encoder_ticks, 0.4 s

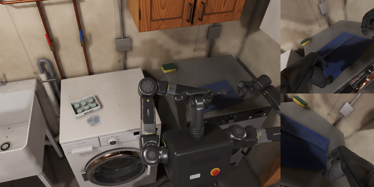R joints 112 102 -63 123 -93 85 -149, 402 -453 65, 1 0 -100, 99 -16 1, 18, tips 15 24 125, 15 70 126, 6 44 74, -10 40 66, -21 39 59. L joints 139 -6 -87 106 80 -78 113, 377 -201 65, -4 -26 -97, -99 16 0, 18, tips 15 -24 124, 15 -70 125, 6 -44 74, -10 -40 66, -21 -39 59. Torso joints 104. Camera -442 386 1081, 69 -15 -70, -23 -97 -1
3328,3204,1332,3453,993,3018,352,18,15,24,125,15,70,126,6,44,74,-10,40,66,-21,39,59,3624,1984,1062,3253,2958,1156,3336,18,15,-24,124,15,-70,125,6,-44,74,-10,-40,66,-21,-39,59,104

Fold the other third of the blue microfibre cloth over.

3322,3204,1325,3455,987,3008,357,18,15,24,125,15,70,126,6,44,75,-10,41,66,-21,39,59,3618,1986,1056,3256,2951,1159,3338,18,15,-24,124,15,-70,125,6,-44,74,-10,-40,66,-21,-39,59,104
